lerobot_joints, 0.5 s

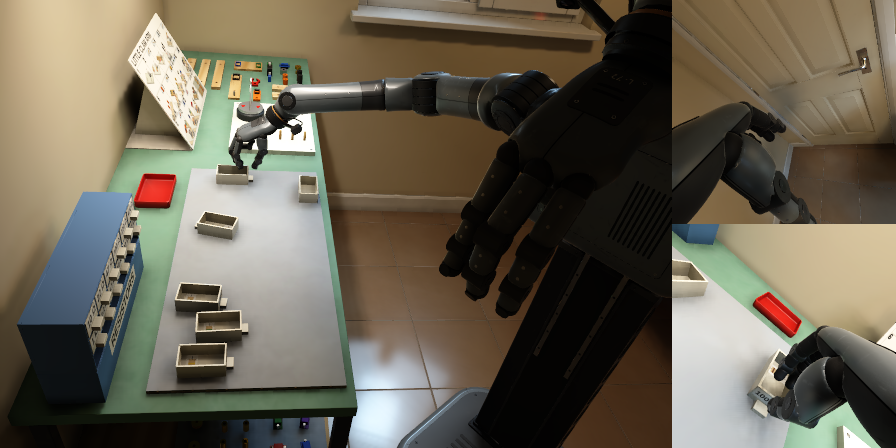R joints -33 64 29 62 95 -37 -30, 243 -838 64, 9 -6 -99, 85 -51 10, 20, tips 17 28 124, 25 66 125, 6 65 125, -13 40 66. L joints 106 52 -58 91 80 -98 61, 603 59 581, 0 0 -100, -100 0 0, 96, tips 17 13 122, 29 -106 123, 6 -107 125, -18 -107 121. Torso joints 701. Camera 923 182 812, -57 -55 -61, -75 65 11
{"right_j1.pos": -32.8, "right_j2.pos": 64.3, "right_j3.pos": 28.9, "right_j4.pos": 61.5, "right_j5.pos": 94.9, "right_j6.pos": -37.3, "right_j7.pos": -29.5, "right_grip.pos": 21, "right_thumb_x.pos": 16.8, "right_thumb_y.pos": 28.3, "right_thumb_z.pos": 124.1, "right_index_x.pos": 25.2, "right_index_y.pos": 65.6, "right_index_z.pos": 125.1, "right_middle_x.pos": 5.6, "right_middle_y.pos": 64.9, "right_middle_z.pos": 124.7, "right_ring_x.pos": -13.1, "right_ring_y.pos": 40.2, "right_ring_z.pos": 66.3, "left_j1.pos": 106.2, "left_j2.pos": 51.7, "left_j3.pos": -58.1, "left_j4.pos": 90.6, "left_j5.pos": 80.5, "left_j6.pos": -97.9, "left_j7.pos": 60.6, "left_grip.pos": 100, "left_thumb_x.pos": 16.9, "left_thumb_y.pos": 12.7, "left_thumb_z.pos": 122.0, "left_index_x.pos": 29.1, "left_index_y.pos": -106.0, "left_index_z.pos": 123.5, "left_middle_x.pos": 5.6, "left_middle_y.pos": -106.9, "left_middle_z.pos": 124.6, "left_ring_x.pos": -18.0, "left_ring_y.pos": -107.0, "left_ring_z.pos": 121.0, "t1.pos": 701.5}

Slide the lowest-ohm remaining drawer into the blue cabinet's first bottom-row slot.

{"right_j1.pos": -28.6, "right_j2.pos": 63.2, "right_j3.pos": 26.1, "right_j4.pos": 57.7, "right_j5.pos": 94.0, "right_j6.pos": -37.2, "right_j7.pos": -31.8, "right_grip.pos": 7, "right_thumb_x.pos": 16.8, "right_thumb_y.pos": 36.5, "right_thumb_z.pos": 124.2, "right_index_x.pos": 24.1, "right_index_y.pos": 57.3, "right_index_z.pos": 125.1, "right_middle_x.pos": 5.6, "right_middle_y.pos": 60.0, "right_middle_z.pos": 124.7, "right_ring_x.pos": -13.3, "right_ring_y.pos": 40.2, "right_ring_z.pos": 66.4, "left_j1.pos": 106.2, "left_j2.pos": 51.8, "left_j3.pos": -58.0, "left_j4.pos": 90.7, "left_j5.pos": 80.5, "left_j6.pos": -97.9, "left_j7.pos": 60.6, "left_grip.pos": 100, "left_thumb_x.pos": 16.9, "left_thumb_y.pos": 12.7, "left_thumb_z.pos": 122.0, "left_index_x.pos": 29.1, "left_index_y.pos": -106.0, "left_index_z.pos": 123.5, "left_middle_x.pos": 5.6, "left_middle_y.pos": -106.9, "left_middle_z.pos": 124.6, "left_ring_x.pos": -18.0, "left_ring_y.pos": -107.0, "left_ring_z.pos": 121.0, "t1.pos": 701.5}
